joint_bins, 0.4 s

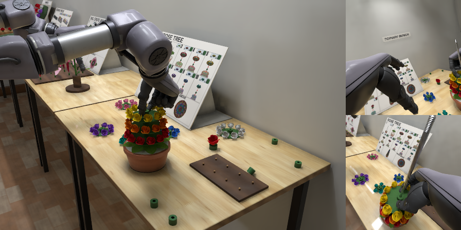R joints 9 -2 91 26 -76 -15, 486 -153 160, -22 30 -93, 92 37 -10, 11, tips 15 28 125, 22 65 126, 5 44 74, -11 40 66, -27 38 59. L joints -15 -7 117 43 -41 -30, 462 115 257, 45 -49 -75, -82 11 -56, 96, tips 15 12 123, 26 -105 124, 5 -106 125, -16 -106 122, -40 -102 103. Torso joints 587. Base. Camera 124 -822 468, 51 77 -39, 84 -55 0

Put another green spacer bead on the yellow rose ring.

138 141 133 139 115 136 28 128 128 128 128 128 128 128 128 128 128 128 128 128 128 128 128 128 128 128 128 128 255 128 128 128 128 128 128 128 128 128 128 128 128 128 128 128 128 128 128 128
